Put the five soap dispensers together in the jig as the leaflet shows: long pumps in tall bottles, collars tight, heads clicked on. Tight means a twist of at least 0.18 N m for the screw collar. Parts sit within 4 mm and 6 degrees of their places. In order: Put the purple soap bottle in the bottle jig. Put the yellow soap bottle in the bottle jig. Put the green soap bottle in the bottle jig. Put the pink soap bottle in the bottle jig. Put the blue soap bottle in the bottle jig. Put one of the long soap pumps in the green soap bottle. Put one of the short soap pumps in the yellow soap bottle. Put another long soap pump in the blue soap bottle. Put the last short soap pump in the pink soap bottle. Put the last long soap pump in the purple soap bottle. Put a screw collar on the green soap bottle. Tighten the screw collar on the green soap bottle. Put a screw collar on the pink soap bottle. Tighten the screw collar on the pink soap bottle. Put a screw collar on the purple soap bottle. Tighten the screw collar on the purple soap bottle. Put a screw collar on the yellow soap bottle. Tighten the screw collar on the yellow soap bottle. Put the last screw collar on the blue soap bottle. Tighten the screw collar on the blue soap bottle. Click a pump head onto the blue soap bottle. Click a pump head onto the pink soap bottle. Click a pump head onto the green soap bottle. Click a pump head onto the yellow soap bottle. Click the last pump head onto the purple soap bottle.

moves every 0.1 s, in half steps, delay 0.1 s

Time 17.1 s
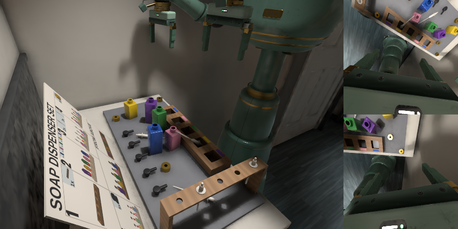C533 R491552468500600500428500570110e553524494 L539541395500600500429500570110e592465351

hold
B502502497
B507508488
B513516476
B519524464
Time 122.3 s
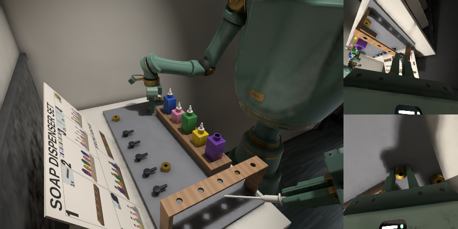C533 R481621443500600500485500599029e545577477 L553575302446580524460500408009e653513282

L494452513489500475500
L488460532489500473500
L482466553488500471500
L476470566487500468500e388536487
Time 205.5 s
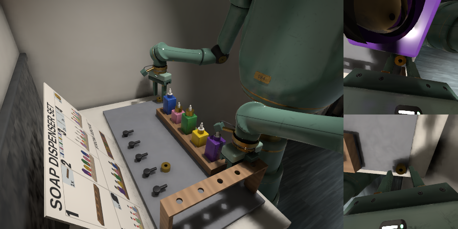C533 R489616467500600500425500566045e560563484 L552621349500600500588500548029e603541304

R502522501
R500518500
R500510500
hold
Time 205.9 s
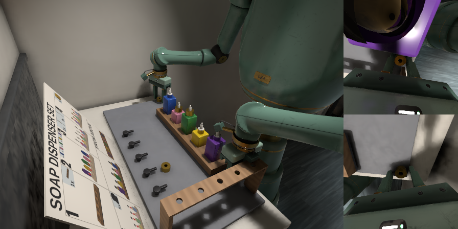C533 R489621468500600500425500566045e560563485 L552621349500600500588500548029e603541304

hold
R500498500500500500460
R500498500500500500460
R500500500500500500460
hold
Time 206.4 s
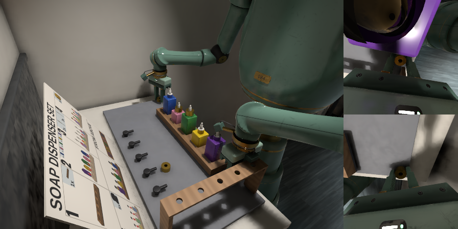C533 R489621468500600500425500566029e560563485 L552621349500600500588500548029e603541304

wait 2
L500490500
L500478500
L500462500
L500452500
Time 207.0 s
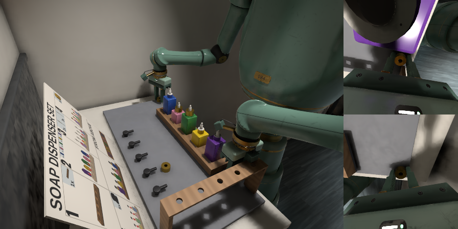C533 R489621468500600500425500566029e560563485 L552618349500600500588500548029e603540302

L500446500
L499444502
L497436503
L495428506
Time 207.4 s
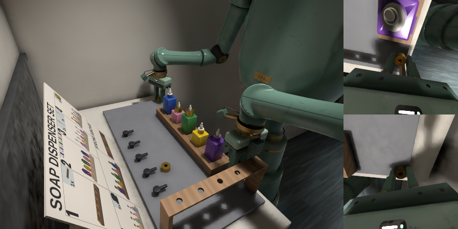C533 R489621468500600500425500566029e560563485 L552607349500600500588500548029e601534299

L492420509
L487418512
L476426525
L465438536
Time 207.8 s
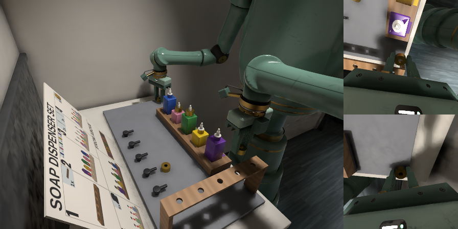C533 R489621468500600500425500566029e560563485 L550590351500600500588500548029e595528297

L461456537
L464474533e451478521
L470492529e456480521
L471504528
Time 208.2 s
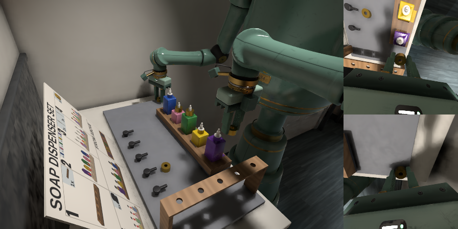C533 R489621468500600500425500566029e560563485 L542582359500600499588500548029e584523302

L475512523
L483510517
L491506508
hold
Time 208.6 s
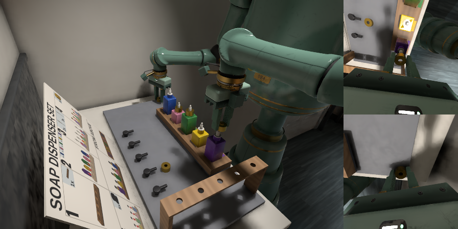C533 R489621468500600500425500566029e560563485 L538584363500600499588500548029e581524305

hold
L502498501
hold
hold
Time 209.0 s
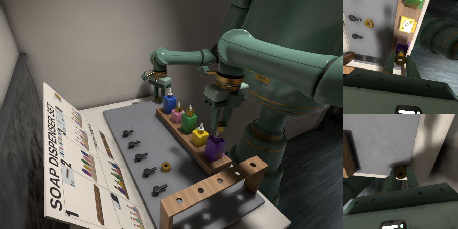C533 R489621468500600500425500566029e560563485 L537584363500600500588500548029e581525306

hold
L500504503
L498508506
L498514506
L500516503
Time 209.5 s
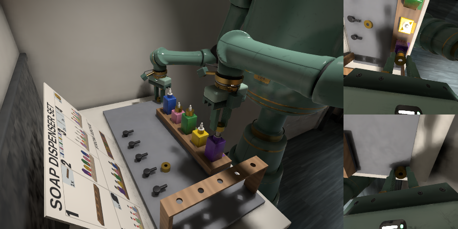C533 R489621468500600500425500566029e560563485 L537586364500600500588500548029e580526307

L502518501
L502518501
L502514501
L500510500
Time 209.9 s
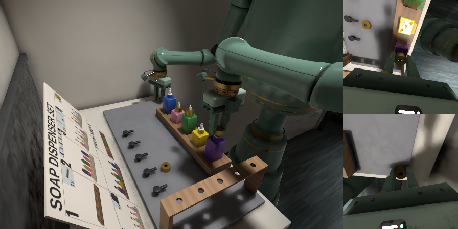C533 R489621468500600500425500566029e560563485 L537589364500600500588500548029e581528307

L500510500
L500510500
L500510500
L500510500
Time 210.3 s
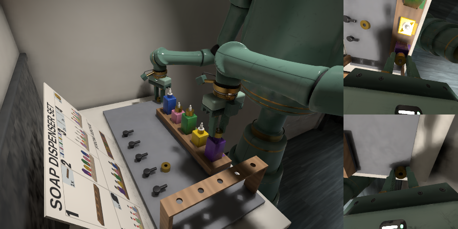C533 R489621468500600500425500566029e560563485 L537591364500600500588500548029e581528308

L500512500
L502516501
hold
hold
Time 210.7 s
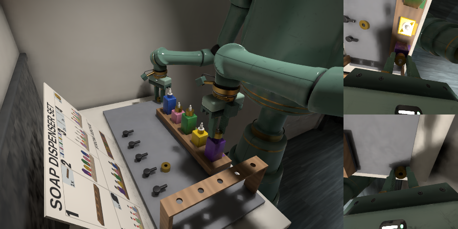C533 R489621468500600500425500566029e560563485 L537593365500600500588500548029e581529308

hold
hold
L501506498500544500500e484470491
L503506500500586500500
L503506500500604500500
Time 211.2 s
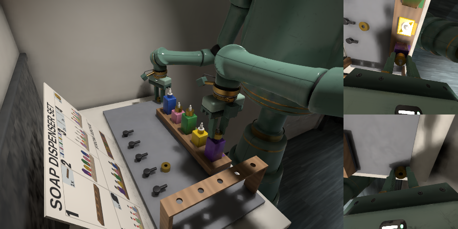C533 R489621468500600500425500566029e560563485 L537593365500600500596500529029e579524307

L503506500500608500500
L503506500500608500500
L503506497500608500500
L503506497500608500500
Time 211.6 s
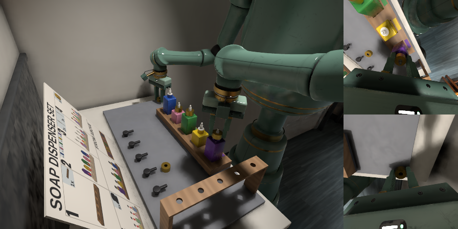C533 R489621468500600500425500566029e560563485 L538593365500600500589500454029e575517306

L501506498500608500500
L500506497500610500500e481460504
L500506497502608501500
R500500500 L500506497502608501500
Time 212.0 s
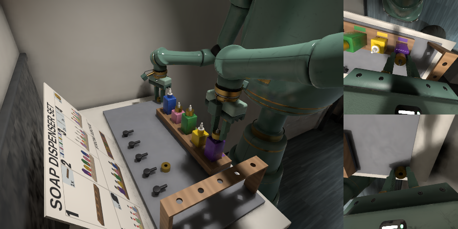C533 R489621468500600500425500566029e560563485 L538593364500600500531500405029e572509306

L500506497500608500500e488478505
L498506499500608500500
L498506499502610501500
L498506499502610501500
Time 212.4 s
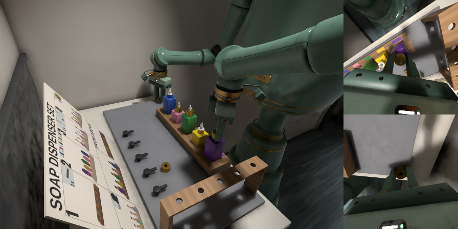C533 R489621468500600500425500566029e560563485 L539593364500600500455500410029e569503308

L498506499500608500500
L497506500500608500500
L497506500500608500500
L497506500500608500500
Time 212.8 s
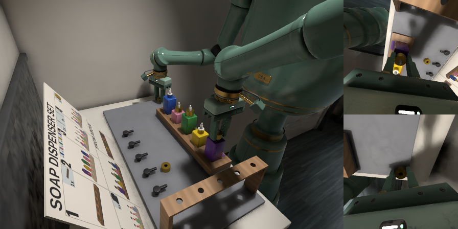C533 R489621468500600500425500566029e560563485 L538593363500600500405500468029e565496310

L497506500500608500500
L496506502500608500500
L497506503500610500500
L497506503500610500500
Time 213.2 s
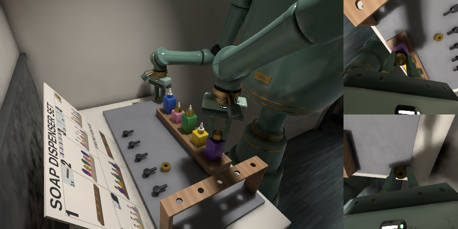C533 R489621468500600500425500566029e560563485 L538593363501600500410501543029e562491314

L497506503502608501500e491494514
L499506504502608501500e497506503
L499506504502600501500
L499506504502566501500
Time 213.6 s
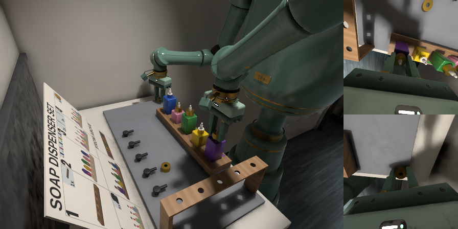C533 R489621468500600500425500566029e560564485 L537593363501600500466500594029e561489316

hold
hold
hold
L502506501500500500514
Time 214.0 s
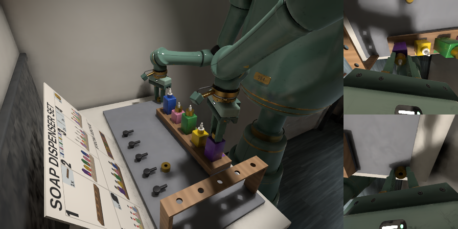C533 R489621468500600500425500566029e560564485 L537593363501600500485500599029e561488317

L502506501500500500511
hold
hold
L500498500502478501500
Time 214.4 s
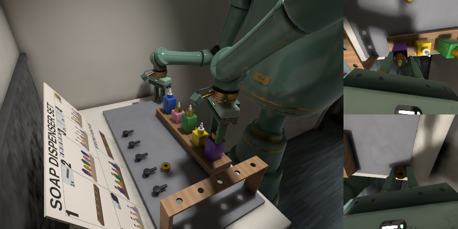C533 R489621468500600500425500566029e560564485 L537594364501600500485500599040e560489317

L502498501502436501500
L503498500500404500500
L501498498500394500500
L501500498500392500500
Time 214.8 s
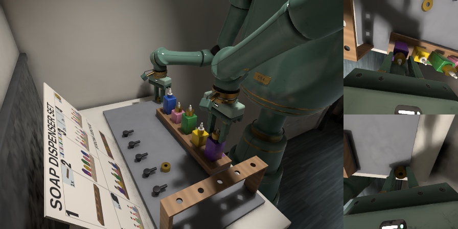C533 R489621468500600500425500566029e560564485 L537594364500600500433500574040e562493314

L502500501500392500500
L502500501500392500500
L502498501500392500500
L502498501499392502500
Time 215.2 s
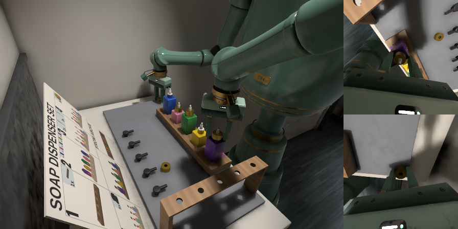C533 R489621468500600500425500566029e560564485 L538594364500600501400500504040e565498310

L503500500499392502500
L500500500500392500500
L500498500500394500500e522538487
L502498501500392500500
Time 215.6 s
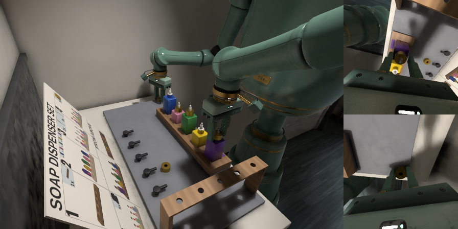C533 R489621468500600500425500566029e560564485 L538594364500600500420500440040e568503308

L503500500500392500500
L500502500499392502500
L500500500499392502500
L502500501500392500500
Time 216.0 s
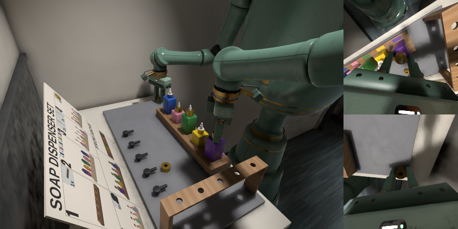C533 R489621468500600500425500566029e560563485 L537594364500600500496500400040e573513306

L502500501500394500500
L500500500500394500500
L500500500500392500500
L501500498500392500500
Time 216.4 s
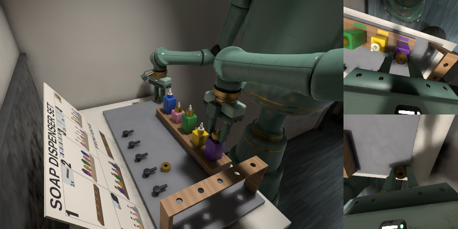C533 R489621468500600500425500566029e560563485 L537594364500600500568500427040e578521306

L501500498500394500500e513526503
L502500501500392500500e507516504
L502500501498392499500e500506503
L500500500498392499500e499500502
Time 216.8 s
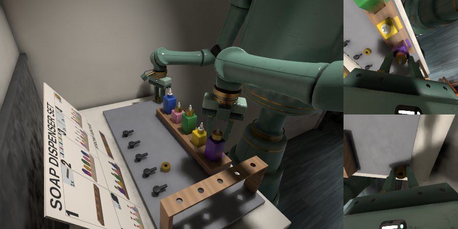C533 R489621468500600500425500566029e560563485 L537594364500600500600500497040e580524306

L500500500500394500500
L500498500500418500500e509514502
L503500500500458500500
L500498500499488502500
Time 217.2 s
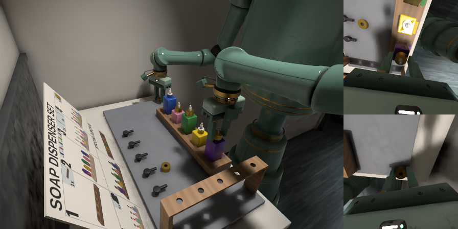C533 R489621468500600500425500566029e560563485 L537594364500600500586500551040e581526307

L500500500
hold
L500500500500502500460
hold
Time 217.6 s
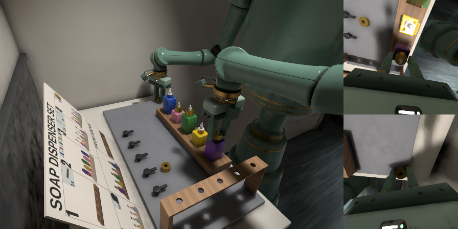C533 R489621468500600500425500566029e560563485 L537594364500600500586500551029e581526307

hold
hold
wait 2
L502500501500542500500
L502500501500586500500
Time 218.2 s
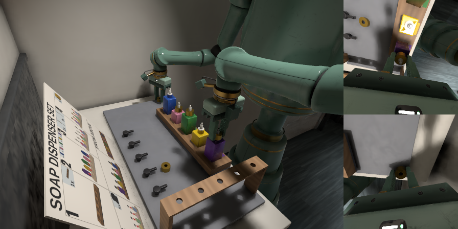C533 R489621468500600500425500566029e560563485 L537594364500600499591501542029e580525307

L500500500501608498500
L500500500501608498500
L500500500500606500500
L502500501500608500500
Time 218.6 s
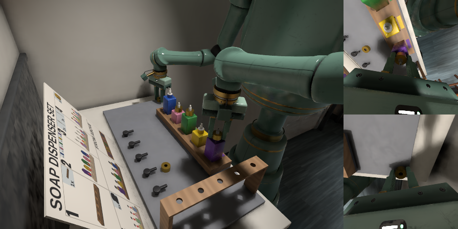C533 R489621468500600500425500566029e560563485 L537594364500600500594500466029e576518306

L502500501500608500500
L500500500500608500500
L500500500500608500500
L500500500500608500500
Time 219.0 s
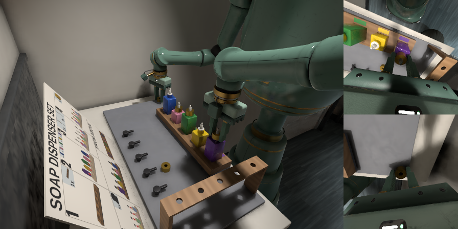C533 R489621468500600500425500566029e560563485 L538594364500600500542500409029e572511306

L500500500500608500500
L500500500500606500500e480462512
L499500502500608500500
L499500502500608500500
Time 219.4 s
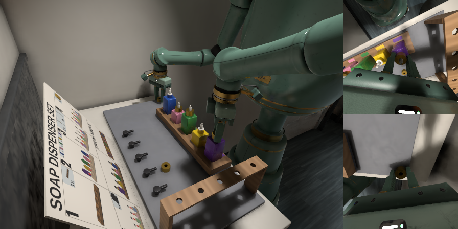C533 R489621467500600500425500566029e560563485 L538594364500600500465500406029e568503309

L500500500502608501500
L500500500502608501500
L500500500502608501500
L499500502500608500500
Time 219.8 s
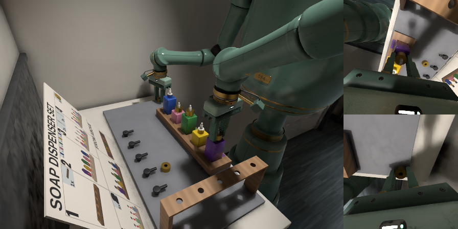C533 R489621467500600500425500566029e560563485 L538594364500600500414500450029e566499310

L499500502500606500500
L499500502500606500500
L500500500502608501500
L500500500502608501500e492482512
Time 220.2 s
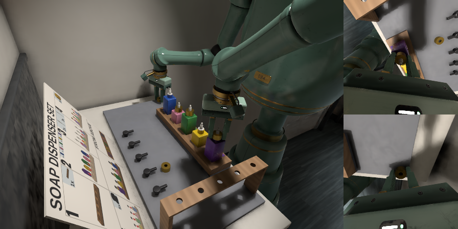C533 R489621468500600500425500566029e560563485 L538594364501600500406501534029e562491315

Re501504496 L500500500502610501500e494490508
L499500502502608501500e497498503
L499500502502608501500e500500500
L499500502502600501500e504506495
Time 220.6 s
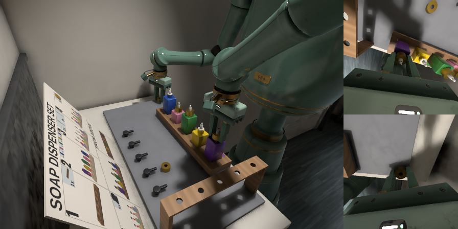C533 R489621468500600500425500566029e560564484 L538594363501600500458500591029e561490316

L499500502502564501500
L499498502500524503500e502506494
hold
hold
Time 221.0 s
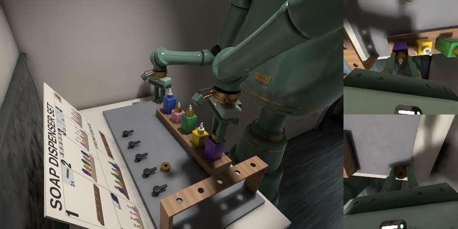C533 R489621468500600500425500566029e560564484 L538594363500600499485501599029e562491315

L500500500501500498514
L502500501500500500511
hold
hold
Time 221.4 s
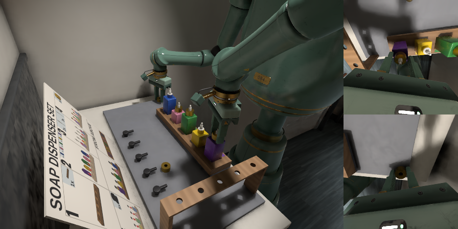C533 R489621468500600500425500566029e560564484 L538594364500600499486501599040e561491316

L500500500502492501500
L500500500500456500500
L502500501500418500500
L502500501500398500500
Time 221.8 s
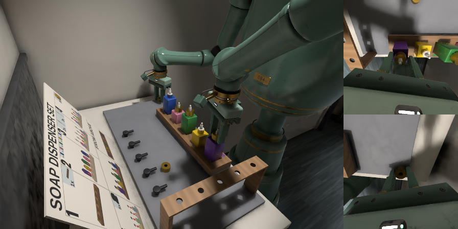C533 R489621468500600500425500566029e560564484 L538594364500600500457500590040e562493314

L501500498500392500500
L500498500500392500500
L500500500502392501500
L500500500500392500500
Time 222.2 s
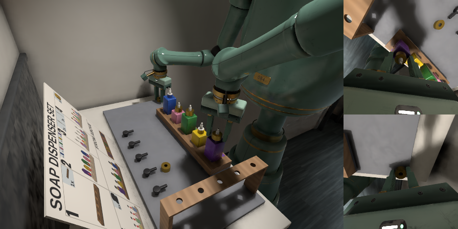C533 R489621468500600500425500566029e560564484 L538594364500600500406500533040e566499310

L500500500500392500500
L502500501500392500500
L503500500499394502500
L500500500499394502500
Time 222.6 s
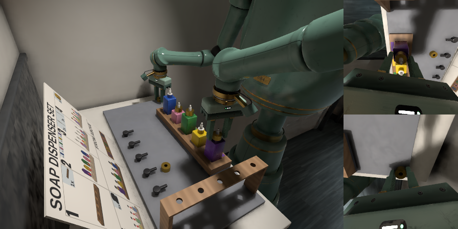C533 R489621468500600500425500566029e560564484 L538594364500600500410500457040e569506308

L500500500500392500500
L500500500500392500500
L500500500500392500500
L500500500500392500500
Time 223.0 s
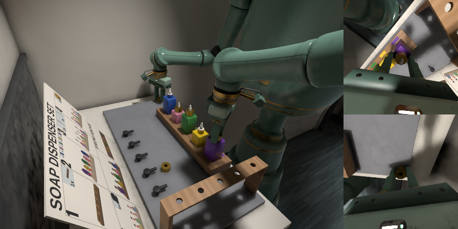C533 R489621468500600500425500566029e560564484 L538594364500600500467500406040e573513306

L500500500499392502500
L500500500499392502500
L500500500500392500500
L500500500500394500500
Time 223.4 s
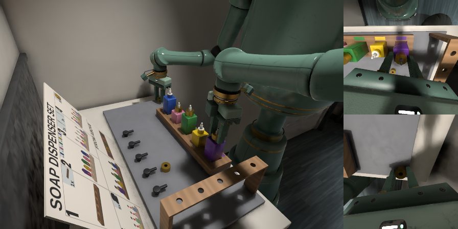C533 R489621468500600500425500566029e560564484 L537594364500600500544500410040e577520306

L502500501500394500500
L502500501500392500500e512518505
L500500500500394500500e505504504
L500498500500394500500e499496502
